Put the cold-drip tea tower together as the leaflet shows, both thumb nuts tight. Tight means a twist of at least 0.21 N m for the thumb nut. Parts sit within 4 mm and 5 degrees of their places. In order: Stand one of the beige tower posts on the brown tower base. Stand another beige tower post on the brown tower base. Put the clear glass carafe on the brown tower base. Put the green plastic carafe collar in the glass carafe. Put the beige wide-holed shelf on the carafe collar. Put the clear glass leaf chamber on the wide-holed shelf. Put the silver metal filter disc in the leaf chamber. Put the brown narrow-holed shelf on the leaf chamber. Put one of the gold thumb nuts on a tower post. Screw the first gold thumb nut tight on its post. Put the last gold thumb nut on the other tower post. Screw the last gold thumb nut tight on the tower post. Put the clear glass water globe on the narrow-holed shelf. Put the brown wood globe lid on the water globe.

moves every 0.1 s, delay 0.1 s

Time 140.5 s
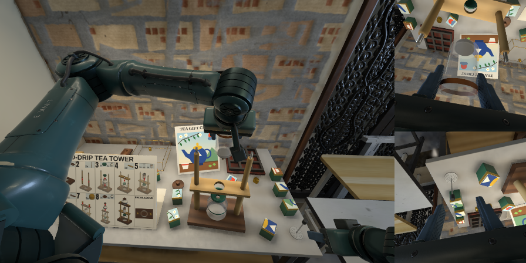C533 R589625303500587549400500500054e628547220 L518566342509582557401501515056e441520332 E527533

R509516524501512500494e493509525 L498535501
R508515519501510500500 L499533501
R507514515501508500500 L500530500e503513503
R505513511500505500500 L501525499e505509502
R504512510500501500497 L500521499e505508501
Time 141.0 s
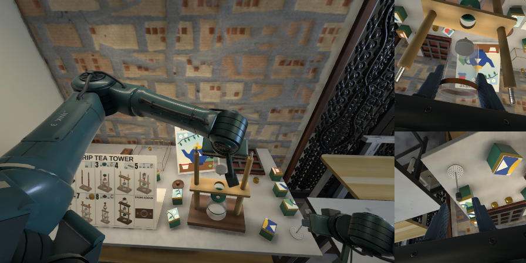C533 R594636315511587549402500522040e625553232 L518586342509582557401501515056e442530334 E527533

R503513509 L499518500
R502513508 L500514500
R501513508 L500512500
R501513507 L500512499
R501512507 L500512500
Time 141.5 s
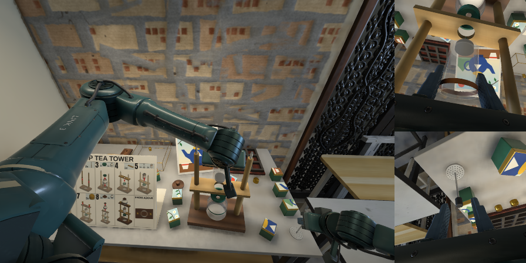C533 R595643320511587548402500522037e622557237 L518595342509582557401501515056e443534335 E527533

R501511506500500499497 L500512501
R500509505 L500512500
R501505503 L500510499
R500502501 L500508499
R500501500 L501505500
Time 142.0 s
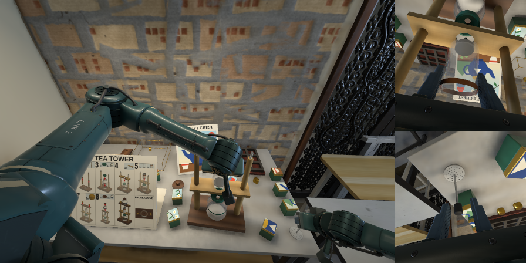C533 R595648323512587548402501522034e620560240 L518602342509582557401501515056e444538335 E527533

hold
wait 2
L499501500
L499502500
L500503500
L501502500
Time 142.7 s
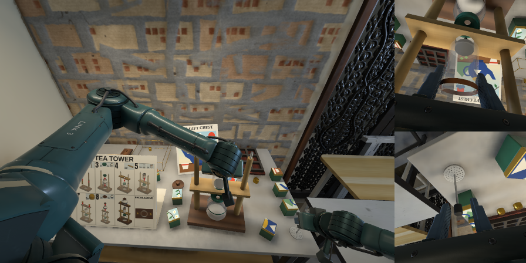C533 R595648323511587548402501522034e620560240 L518603342509582557401501515056e444539335 E527533

L501502500
L500503500
L500503500
L500503500
L500503500
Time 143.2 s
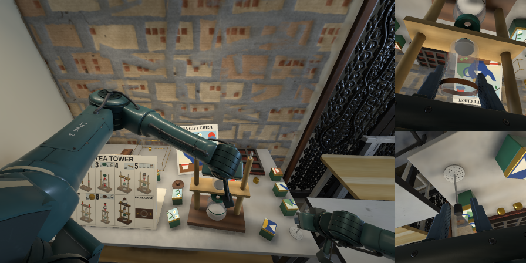C533 R595648323511587548402501522034e620560240 L518605342509582557401501515056e444540335 E527533

L500503500
hold
hold
hold
L500501500
L500502500
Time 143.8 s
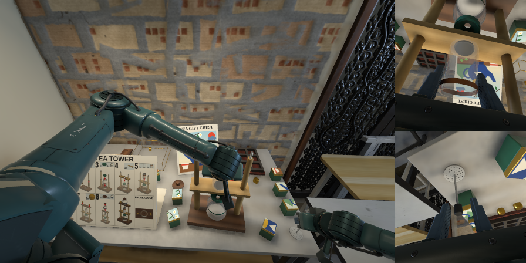C533 R595648323511587548402501522034e620560240 L518606342509582557401501515056e445541335 E527533

L500503500
L500503500e502497500
L500502500e502497500
L500502500
hold
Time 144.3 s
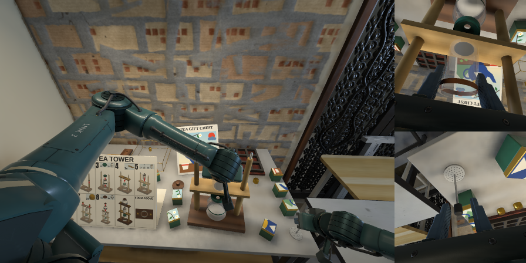C533 R595648323511587549402501522034e620561240 L518608343509582557401501515056e445541335 E527533

L500503500500500500500
hold
hold
R501500500500500500496 L500502500500500500514
R502500500500500500491 L500502500500500500523
R502500500
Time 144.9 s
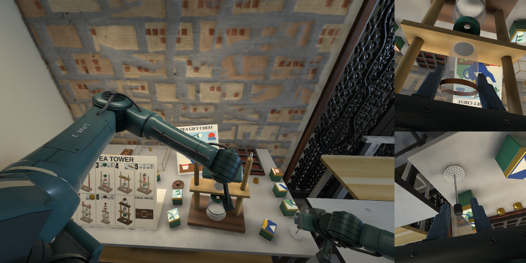C533 R595648323511587549402501522031e620561240 L518608342509582557401500515062e446542335 E527533

R502499499
hold
hold
hold
R500500500500500500475
hold
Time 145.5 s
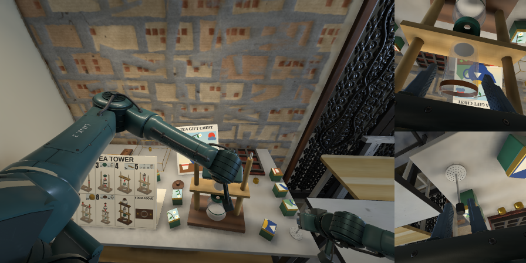C533 R596648322511587549402501522025e620560240 L518608342509582557401500515079e446542335 E527533

hold
hold
hold
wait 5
R500498500 L500497499
R500494500 L499494497
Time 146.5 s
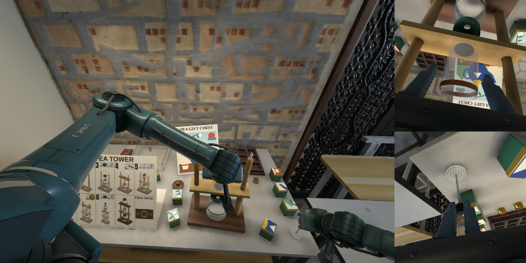C533 R596648322511587549402501522012e620560240 L518608342509582557401500515079e445542335 E527533

R501487499 L498490493
R501481499 L498486490
R501476499 L499479487
R500473499 L499473487499499500500
R500472500 L498468490495499501500
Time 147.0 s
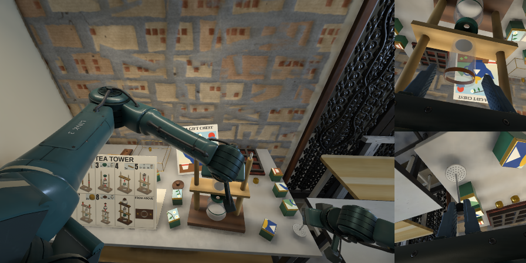C533 R597638322511587549402501522012e622556238 L517600337509582557401501515079e445539335 E527533

R500472500 L498463493491499502500e493478497
R499472500 L499460496490499502500e493476496
R500472500 L499458497490499501500e493479495
R500472500 L498458499489498501500
R500472500 L495459501489498502500
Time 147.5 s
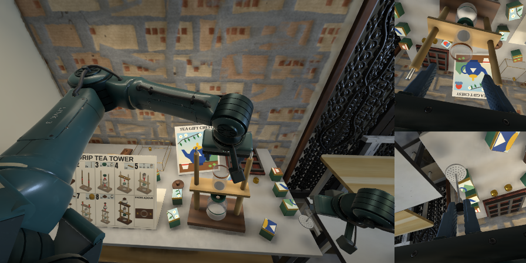C533 R596622322511587549402501522012e624547234 L517578334506590543401501513079e442527334 E527533

R500472501 L487464507489498502500
R499472500 L478471514489496501500
R499471500 L470483519490495501500
R499471500e501483495 L465493521492495501500
R499473500 L464497522493494501500e469505493
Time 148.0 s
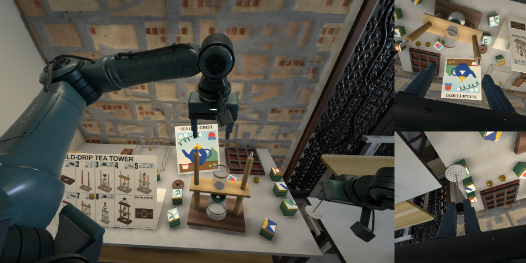C533 R596608322511587549402501522012e625540232 L507563339502597525400501507079e432523331 E527533

R496474500 L464497522493494501500e471504492
R490475500 L463498522493494500500e474507492
R483478500 L463501521493495500500e475507491
R473478500500499500500 L463504519495496501500
R466478500500498501500 L462508517497497501500
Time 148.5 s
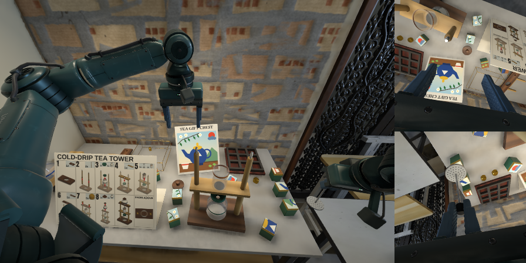C533 R590593321511587549402501522012e625533232 L485562352500599510400500496079e417527326 E527533

R462480499500498501500 L461510515498498500500
R461481499500498500500 L460511514499498500500
R460481499500498500500 L460511515499497500500
R459481499500498500500 L461511515498497500500
R460481498500498500500 L461510514498498500500
